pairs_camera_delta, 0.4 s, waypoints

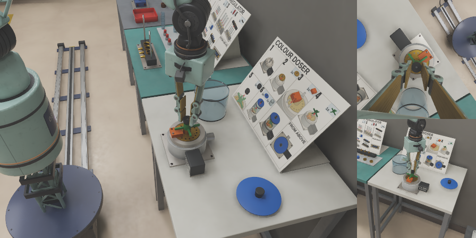R 30 -10 952, -1 73 68, -86 -35 37, 28. Base. Camera 786, 1 -73 -68

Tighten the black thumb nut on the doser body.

position x=-1 y=+0 z=+0 rotation rx=-0.3 ry=+28.4 rz=+26.2 grip=-28
